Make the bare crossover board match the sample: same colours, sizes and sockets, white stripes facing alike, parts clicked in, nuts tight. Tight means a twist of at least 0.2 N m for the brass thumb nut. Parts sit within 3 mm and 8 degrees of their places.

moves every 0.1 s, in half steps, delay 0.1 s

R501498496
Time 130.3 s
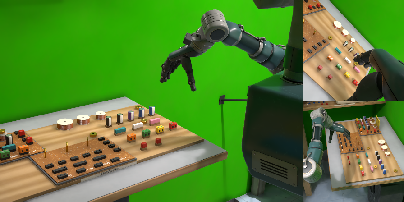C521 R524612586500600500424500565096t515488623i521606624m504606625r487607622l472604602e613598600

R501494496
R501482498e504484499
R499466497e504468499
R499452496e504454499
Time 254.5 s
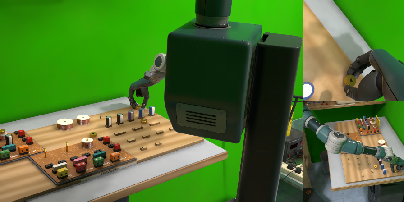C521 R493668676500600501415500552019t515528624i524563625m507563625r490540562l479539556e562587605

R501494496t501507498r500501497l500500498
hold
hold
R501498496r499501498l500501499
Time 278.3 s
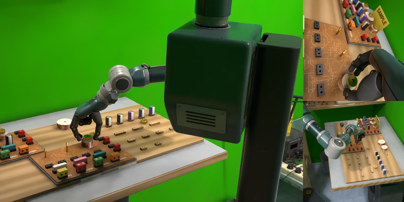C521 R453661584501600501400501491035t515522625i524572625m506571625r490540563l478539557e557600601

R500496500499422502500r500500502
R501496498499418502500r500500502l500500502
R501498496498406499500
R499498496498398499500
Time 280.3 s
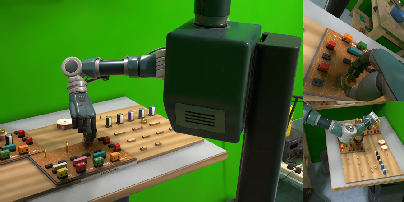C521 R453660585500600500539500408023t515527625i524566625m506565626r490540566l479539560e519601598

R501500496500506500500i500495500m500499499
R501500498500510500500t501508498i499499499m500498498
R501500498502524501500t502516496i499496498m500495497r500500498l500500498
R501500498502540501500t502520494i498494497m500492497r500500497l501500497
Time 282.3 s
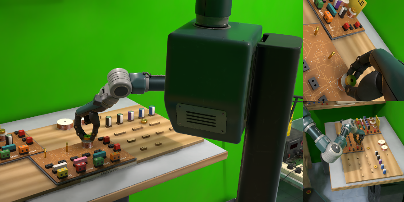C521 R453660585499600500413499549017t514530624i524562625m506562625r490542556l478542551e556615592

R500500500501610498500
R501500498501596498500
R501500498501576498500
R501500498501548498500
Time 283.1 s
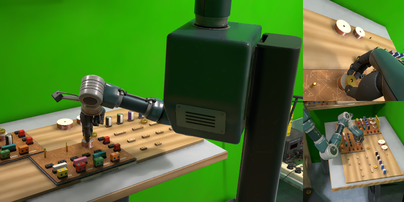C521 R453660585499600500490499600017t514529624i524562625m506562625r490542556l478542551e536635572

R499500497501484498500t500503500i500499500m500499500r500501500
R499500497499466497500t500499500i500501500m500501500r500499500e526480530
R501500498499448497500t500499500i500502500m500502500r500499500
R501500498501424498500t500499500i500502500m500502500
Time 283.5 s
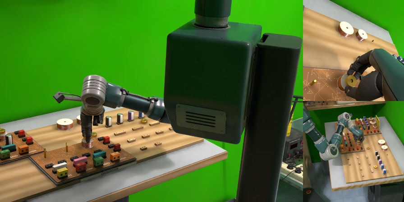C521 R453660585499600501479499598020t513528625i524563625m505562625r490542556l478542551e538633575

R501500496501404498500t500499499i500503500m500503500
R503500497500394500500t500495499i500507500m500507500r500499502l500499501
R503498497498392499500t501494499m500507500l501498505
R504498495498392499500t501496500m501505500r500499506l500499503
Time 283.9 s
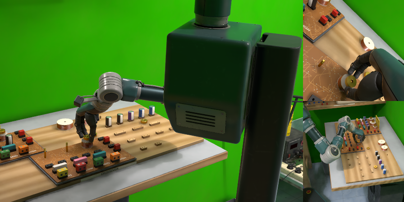C521 R453660585500600501426499568027t514525624i524566625m505566625r490541557l478542551e552622587

R501498496498394499500t501499500l501498504e525396567
R501500496497402501500t500501500l501498503e502392564
R500498500497412501500t500501500i500501500r500500502l501498503e483400553
R502498501500420500500r500500502l500500502e476428536
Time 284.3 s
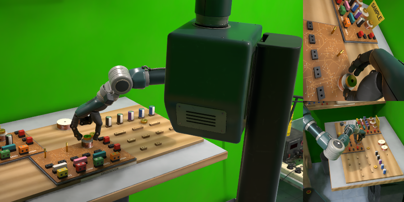C521 R453660585501600501400501500035t515521624i524571625m506571625r490540562l479539556e557602600

R501496503500422500500r500500502
R503498499497420501500r500500502l500500501
R501498496497412501500r500500502l500500502
R501496496498402499500
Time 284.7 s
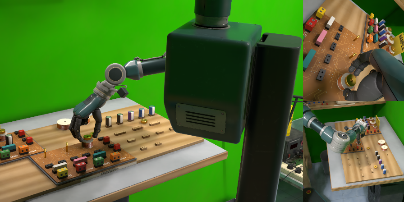C521 R453660585500600501415501447035t515522624i524572625m506571625r490540565l478539558e552594605

R499496496500394500500
R499498496500392500500
R501500496501392498500
R501498496501394498500l501500500
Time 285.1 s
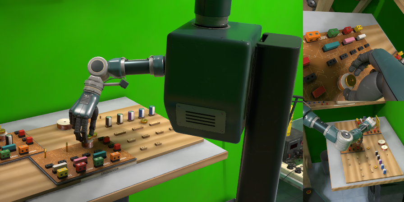C521 R453660585499600500471500404035t515522624i524572625m506571625r490540566l478539560e537601602

R501496498501406498500
R503496499501424496500
R503498499501452496500
hold
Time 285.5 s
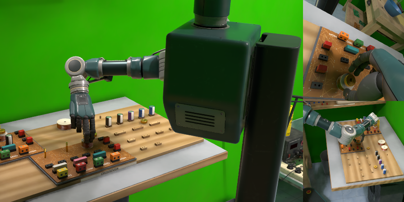C521 R453660585499600499535500406035t515522624i524572625m506571625r490540566l479539560e520602598

R503498499503496499500
hold
Rt500501500m500499500
R501500498500504500500t500505500i500496500m500495500
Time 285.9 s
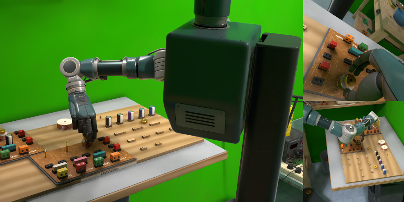C521 R453660585500600500544500410035t515522624i524572625m506571625r490540566l479539560e518602597

R501500496500506500500
R503500497500508500500t500505500m500495500
R503500497500506500500t500504500i500496500m500495500
R503500499500506500500t500504500m500495500
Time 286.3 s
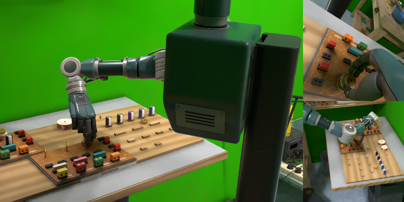C521 R453660585500600500540500409026t515526624i524568625m506566625r490540566l479539560e519602597

R501500498502506501500t500499500i500496500m500495500
R501500498502506501500i500496501m500499500
R503500499500508500500i500496500
R503498499500520500500t500502500i500500499m500498499
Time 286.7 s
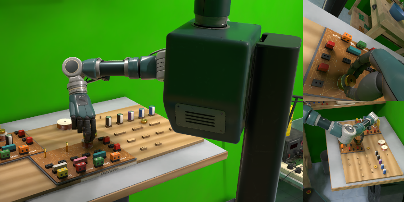C521 R453660585500600500537500407022t515526624i524564625m506563626r490540566l479539560e520602597

R501498498500534500500t501509498i499497499m500494498r500500499l500500499e526494511
R501498498499554502500t502516496i499494498m499491496r500500497l500500497
R501498498499574502500t502519495i499492498m499489496l501500497
R501498498500590500500i499492497r500500497
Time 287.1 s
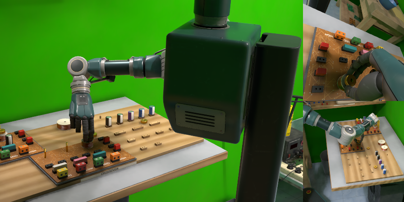C521 R453660585500600500514500401019t515529624i524563625m506562626r490540565l479539559e525602599

R501498498500602500500t502517495i499491497r500500497l501501497
R501498498501608503500
R501498498501610503500r500500497
R501498496499602502500m500490496r500500497l500500498
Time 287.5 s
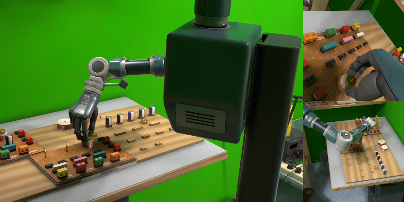C521 R453660585501600501448501415017t515530624i524562625m506562626r490540561l479540555e543600603

R501500496499592502500
R501500496500586500500r500501497l500500498e540492498
R500500494500584500500e535528484
R500498494501582503500e531568464
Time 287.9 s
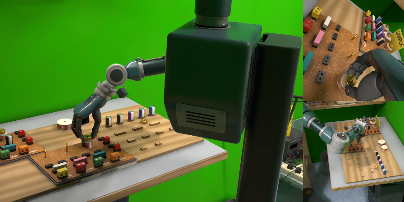C521 R453660585501600500406501466017t515530624i524562625m506562626r490540558l479540553e554595604

R499498496501588503500i498493498r500501499l500501499e521592448
R501500498502600501500
R501500498500608500500
R501500498502612501500t504518495r499501499l500501499
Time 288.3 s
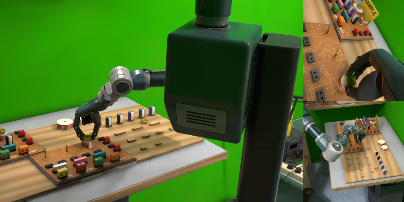C521 R453660585500600500404500527017t514529624i524562625m506562626r490541557l478541552e558611595

R501500498503612499500
R501500498501610498500
R499498497501600498500
R499498497501580498500
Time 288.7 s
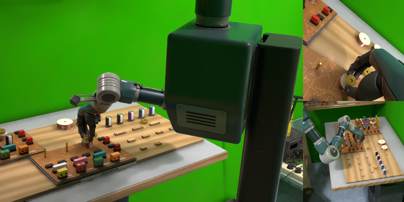C521 R453660585499600500451500587018t515529624i524562625m506561625r490542556l478542551e546629580

R499498496503554499500
hold
R501498496501508498500
hold
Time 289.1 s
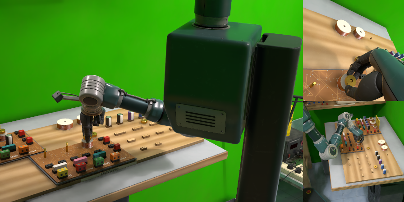C521 R453660585499600501489499599017t514529624i524562625m506561626r490542556l478542551e536635571

Rt503516495i499494498m500493497r500501500
R499498497500496500500t501508498i499497499m500496498
R499498496500490500500t499500500i500499500m500499500r500499500
R501498496500476500500t500499500i500501500m500501500r500499500
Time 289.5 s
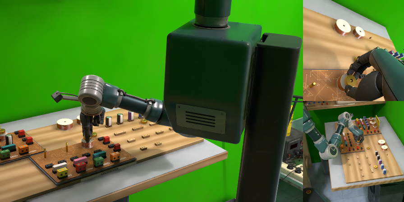C521 R453660585500600500489500599018t514529624i524562625m506562626r490543556l478542551e536635571

R501498496500458500500t500499500i500502500m500501500e538480533
R501498496500436500500t500498500i500502500m500502500
R501500496500414500500t500497500i500502500m500502500
R501500496500400500500t500493500i500507500m500510499r500499502l501498502
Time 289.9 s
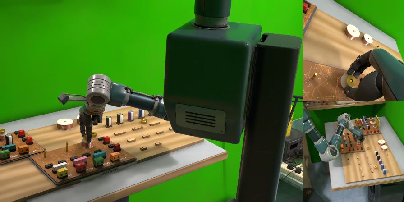C521 R453660585500600500462500593023t514526625i524564625m506564626r490542556l478542551e543632577

R501498496500394500500t501496500m500509499r500499506l501498505e574412577
R501498498500392500500m500506499l500499504
R501498498497392501500m500501500l500499503
R501498498497398501500r500500502l500500502
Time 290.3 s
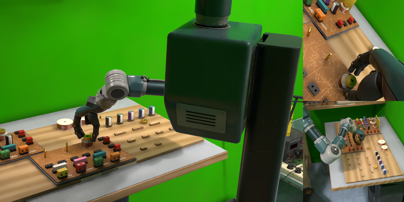C521 R453660585501600501410500544035t515521625i524571625m506573625r490540561l479540555e556616591

R501496498497406501500r500500502e494404557
R500498500499414502500r500500502l501500502e478414548
R501498504499420502500r500500502
R502498501497420501500r500500502l500500502e469484511
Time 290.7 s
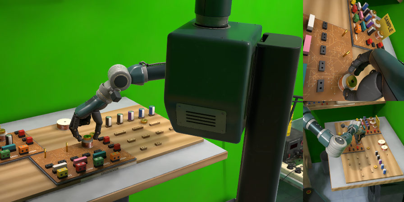C521 R453660585501600501403501478035t515521625i524571625m506572625r490540563l478539557e556598603

R501498496498416499500r500500502l500500502
R499496496500406500500
R499498496500398500500
R501498496500394500500
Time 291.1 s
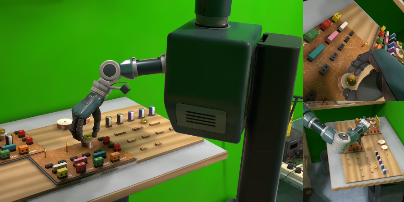C521 R453660585500600501432501427035t515521625i524571625m506572625r490540566l478539559e547598603

R501498496500392500500
R501498496501392498500
R501498498501400498500
R503498499501416498500
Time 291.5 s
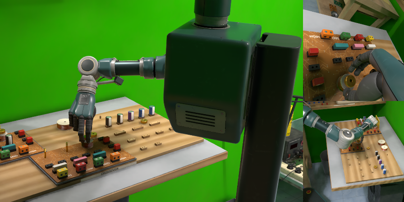C521 R453660585499600500501500400035t515521625i524571625m506572625r490540566l479539559e529603600

R503498499503440499500e447490489
R503498499503470497500
hold
hold
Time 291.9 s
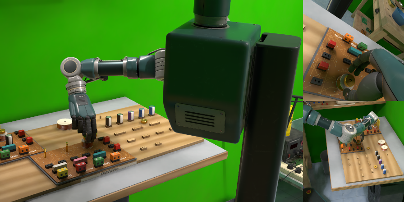C521 R453660585499600500543500410035t515521625i524571625m506572625r490540566l479539559e518602597

hold
R501500498502504501500t500505500i500496500m500496500
R503500499500508500500t500506500m500495500
R503500499500508500500i500496500m500495500
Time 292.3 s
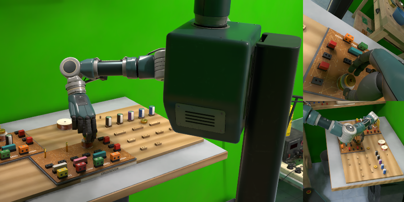C521 R453660585500600500542500409031t515524625i524569625m506570625r490540566l479539559e518602597

R503498497500506500500t500505500i500496500m500495500
R501498496502504501500t500505500i500496500m500495500
R503498497500506500500t500500499i500496500m500495500
R503500497500508500500t500500499i500496500m500495500
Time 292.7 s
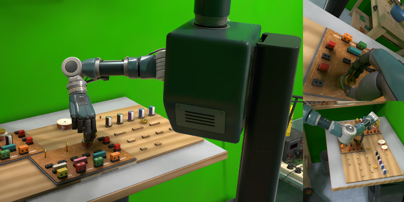C521 R453660585500600501538500408022t515528625i524565625m506564625r490540566l479539559e519602598

R503500497500510500500i500495500m500500499
R501500498500522500500i499500500m500499499
R501500498500538500500t501509498i499498499m500496498r500500499l500500499
R503500499501560503500t501514497i499496498m500493498r500500497l501500497
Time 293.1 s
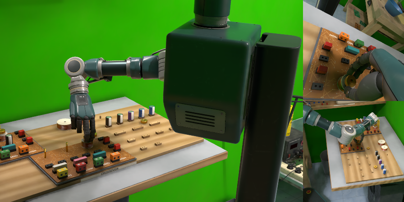C521 R453660585501600500526500404022t515526624i524563626m506563625r490540566l479539559e521602598

R503498499501580503500t501512497m500494498
R501498496499596502500t502512497i499495498m500494498r500500497
R501498498500604500500t503513496i499494498m500493497r500500497l501501498
R501498498500608500500t503515496i499493498m499492497l501500498e591470519
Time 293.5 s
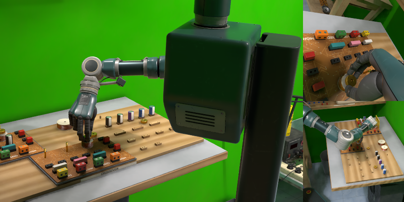C521 R453661585500600500469500405018t514529624i524562625m506562625r490540563l479539556e535602601

R501498498499608502500t503517496i499492498m499491497r500500497l500500498
R501498498499600502500r500500497l500500498
R501498496501590503500t503516495l500500498
R499500496501584503500i498491497m500491496r500501497l500501498e541508490
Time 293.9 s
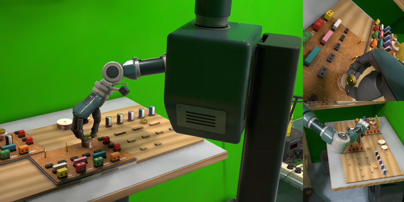C521 R453660585501600500414501450017t515530624i524562625m506562625r490540559l479540554e551596604

R500500494499584502500e537552470
R499500496499588502500e529590450
R501498498500596500500r500501499l500501499e513600441
R501498498500606500500
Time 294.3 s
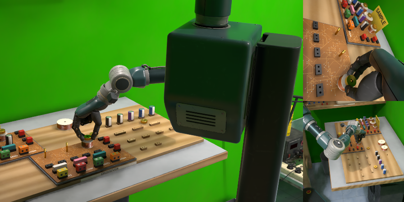C521 R453660585500600500400500508018t515529624i524562625m506561625r490541557l479540552e558604599

R501498498502610501500
R501498498503610499500r499501499
R501498498501610498500
R501498498501608498500
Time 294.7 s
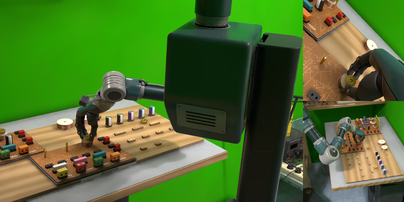C521 R453660585499600500433500574018t515529624i524562625m506561625r490542556l478541551e553624585

R501498498503592499500
R501498496503572499500
R501498496501542498500t502518495i499493498m500493498r500501500
hold
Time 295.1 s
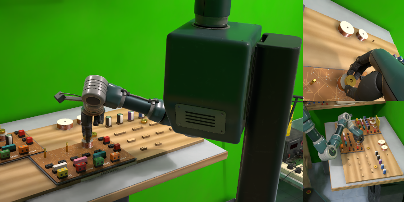C521 R453660585499600500487499599018t515529624i524562625m506561625r490542556l478541551e538635571

Rt501512497i499495499m500496499l500501500
Rm500495498
R499498497t501509497i499496498m500496498
R499498497500496500500t500504499i500498499m500498499l500499500
R501498498500488500500t501500500i500501500m500501500
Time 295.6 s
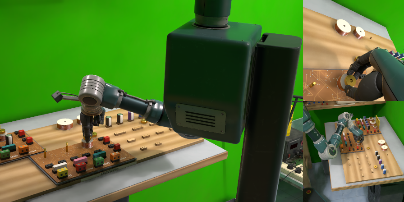C521 R453660585500600500489500599018t515528624i524562625m506561625r490543556l478542551e536636570

R501498498500470500500t500499500e529484528
R501498498500450500500t500499500i500502500m500502500
R501498498500426500500t500498500i500503500m500502500
R501500498500406500500t500496500i500506500m500506500r500499501l501500501
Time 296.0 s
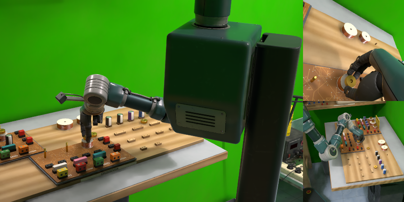C521 R453660586500600500470500595022t515526624i524563625m506563625r490543556l478541551e541633575

R501498498500396500500t500494500i500507500m500508500r500498503l501499504
R501498496500394500500t500496500r500497505l501499503e569410579
R502498494499394502500t500499500r500498506l501499505
R502500494497394501500r500500504l501499504
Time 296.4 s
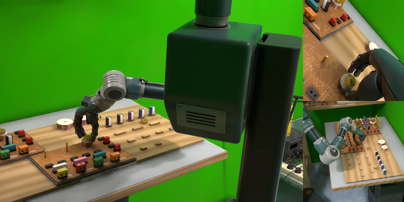C521 R453660585501600501416500554034t515521624i524570625m506571625r490541559l478540554e555620588

R501498496497398501500r500501504l500499504
R500496500499406502500r500500502l500499502e489410553
R502496501499412502500r500500502l500500502e476424543
R501496503497414501500
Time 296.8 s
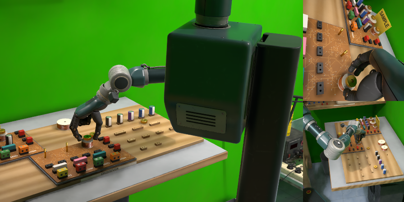C521 R453661585501600501401501485035t515522624i524571625m506572625r490541564l478539558e557602600

R501498498498414499500r500500501
R501500496498406499500
R501498496500398500500
R499498496498394499500
